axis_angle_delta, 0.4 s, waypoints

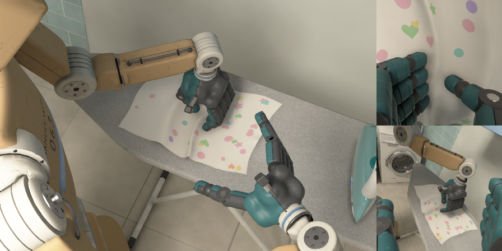R 460 -152 1205, -14 93 -34, 90 26 34, 156, tips 0 -96 181, 43 93 184, 14 93 184, -14 93 184, -43 93 184. L 534 159 905, 3 -2 -100, -70 71 -3, 27, tips 0 23 178, 43 -30 183, 14 -30 183, -14 -30 183, -43 -30 183. Camera 113 -587 2240, 23 46 -86, 92 -38 5

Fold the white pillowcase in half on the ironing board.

right position: 0.0 0.0 0.0; rotation: -0.93 0.28 -0.26 0.1; thumb: 0.0 0.0 0.0; index: 0.0 0.0 0.0; middle: 0.0 0.0 0.0; ring: 0.0 0.0 0.0; little: 0.0 0.0 0.0
left position: -0.7 0.7 -0.6; rotation: 0.52 0.85 0.03 0.7; gripper: 0.0; thumb: 0.0 -2.0 -0.7; index: 0.0 1.4 -0.3; middle: 0.0 1.4 -0.3; ring: 0.0 1.4 -0.3; little: 0.0 1.4 -0.3
